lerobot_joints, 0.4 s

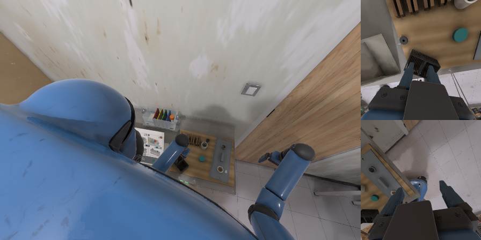R joints 4 20 92 0 -112 -4, 547 -251 216, 0 0 -100, 0 -100 0, 94. L joints -3 -20 121 0 -101 4, 308 207 131, 0 1 -100, 3 -100 -1, 36. Torso joints 840. Base. Head 38 55. Camera 87 44 936, 45 35 -82, 62 -79 0
{"right_j1.pos": 4.3, "right_j2.pos": 20.1, "right_j3.pos": 91.5, "right_j4.pos": 0.0, "right_j5.pos": -111.7, "right_j6.pos": -4.3, "right_grip.pos": 100, "left_j1.pos": -2.5, "left_j2.pos": -20.2, "left_j3.pos": 121.0, "left_j4.pos": -0.4, "left_j5.pos": -100.9, "left_j6.pos": 4.3, "left_grip.pos": 39, "t1.pos": 840.5, "forward.pos": 0.0, "left.pos": 0.0, "turn_left.pos": 0.0, "pan.pos": 38.0, "tilt.pos": 55.0}

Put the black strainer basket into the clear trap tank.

{"right_j1.pos": 4.3, "right_j2.pos": 20.2, "right_j3.pos": 91.4, "right_j4.pos": 0.0, "right_j5.pos": -111.6, "right_j6.pos": -4.3, "right_grip.pos": 100, "left_j1.pos": -4.4, "left_j2.pos": -25.2, "left_j3.pos": 120.8, "left_j4.pos": -0.1, "left_j5.pos": -95.4, "left_j6.pos": -6.1, "left_grip.pos": 35, "t1.pos": 840.5, "forward.pos": 0.0, "left.pos": 0.0, "turn_left.pos": 0.0, "pan.pos": 38.0, "tilt.pos": 55.0}
